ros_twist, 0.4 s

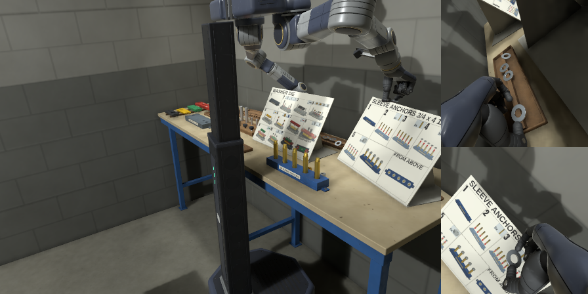R 412 -288 306, 0 0 -100, 97 26 0, 16, tips 17 25 107, 17 68 108, 7 45 64, -10 42 57, -22 41 52. L 438 298 27, 0 0 -100, -30 95 0, 24, tips 16 -20 107, 17 -74 107, 6 -44 74, -10 -40 66, -21 -39 60. Base. Camera -391 -1180 595, 20 91 -35, 97 -24 -8

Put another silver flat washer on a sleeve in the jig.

right_twist: {linear: {x: 0.000, y: 0.000, z: 0.000}, angular: {x: 0.00, y: 0.00, z: 0.00}}
right_gripper: {position: 0.001}
right_thumb: {thumb_x: 0.000, thumb_y: 0.000, thumb_z: 0.000}
right_index: {index_x: 0.001, index_y: -0.003, index_z: -0.002}
right_middle: {middle_x: 0.000, middle_y: 0.000, middle_z: 0.000}
right_ring: {ring_x: 0.000, ring_y: 0.000, ring_z: 0.000}
right_little: {little_x: 0.000, little_y: 0.000, little_z: 0.000}
left_twist: {linear: {x: 0.005, y: -0.001, z: -0.023}, angular: {x: 0.00, y: 0.00, z: 0.00}}
left_gripper: {position: 0.025}
left_thumb: {thumb_x: 0.000, thumb_y: 0.000, thumb_z: 0.000}
left_index: {index_x: 0.000, index_y: 0.000, index_z: 0.000}
left_middle: {middle_x: 0.000, middle_y: 0.000, middle_z: 0.000}
left_ring: {ring_x: 0.000, ring_y: 0.000, ring_z: 0.000}
left_little: {little_x: 0.000, little_y: 0.000, little_z: 0.000}
cmd_vel: {linear: {x: 0.000, y: 0.000}, angular: {z: 0.000}}
